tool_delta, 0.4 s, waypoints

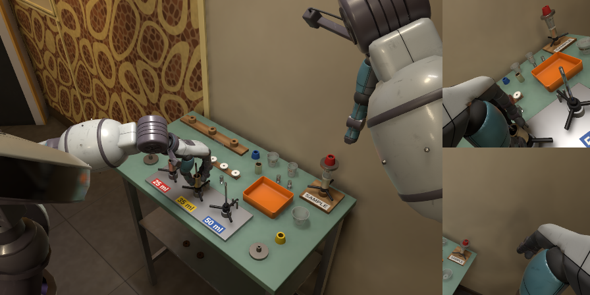R 261 389 550, 0 100 0, 75 0 66, 119, tips 21 -13 152, 30 130 154, 6 130 155. L -94 843 881, 1 100 1, -75 1 -66, 16, tips 21 -38 153, 34 -73 155, 8 -76 155. Base. Camera 934, -1 63 77, 100 2 0

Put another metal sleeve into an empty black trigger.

R500500500t500500500 L500500507500500500485t500494499i499504499m500502499 B500500500
